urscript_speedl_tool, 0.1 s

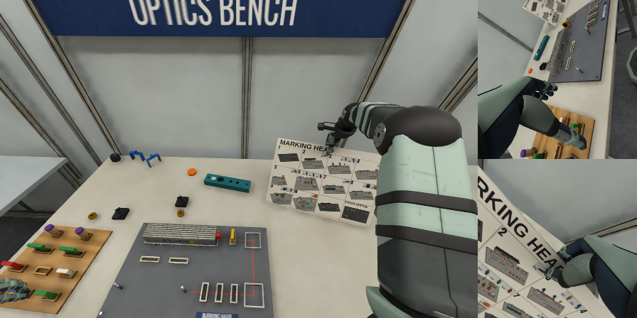R 359 424 548, -6 98 -18, 30 19 93, 0, tips 13 32 104, 20 43 105, 6 43 106, -8 36 47. L -524 489 64, 0 100 0, -66 0 -75, 81, tips 13 10 103, 18 -89 104, 3 -90 105, -11 -90 102. Base. Head -13 40. Camera 670, 0 65 76, 100 0 0

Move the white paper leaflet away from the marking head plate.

speedl(in_tool([0.002, 0.028, -0.078, 0.00, 0.00, 0.00]), a=5) # right
rq_move(255) # right
set_thumb([0.000, 0.000, 0.000]) # right
set_index([-0.003, 0.011, -0.006]) # right
set_middle([0.013, 0.014, -0.005]) # right
set_ring([0.000, 0.000, 0.000]) # right
speedl(in_tool([0.000, 0.000, 0.000, 0.00, 0.00, 0.00]), a=5) # left
rq_move(0) # left
set_thumb([0.000, 0.000, 0.000]) # left
set_index([0.000, 0.000, 0.000]) # left
set_middle([0.000, 0.000, 0.000]) # left
set_ring([0.000, 0.000, 0.000]) # left
set_base([0.000, 0.000, 0.00])
set_head([0.00, 0.00])
